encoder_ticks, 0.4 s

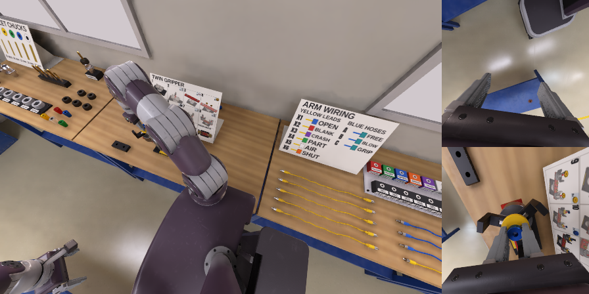R joints 24 41 23 69 0 47 163, 505 -388 167, 0 0 -100, -12 -99 0, 27. L joints 1 16 41 99 0 24 56, 398 195 146, 0 0 -100, -84 54 0, 89. Torso joints 820. Base. Head -69 61. Camera -34 -62 828, 17 -46 -87, -93 -36 0
2323,2519,2307,2828,2049,2582,3899,27,2061,2228,2516,3178,2048,2317,2689,89,820,0,0,2048,1261,2738

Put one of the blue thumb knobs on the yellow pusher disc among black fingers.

2323,2520,2308,2828,2049,2582,3899,38,2061,2227,2515,3178,2048,2318,2689,89,820,0,0,2048,1262,2738
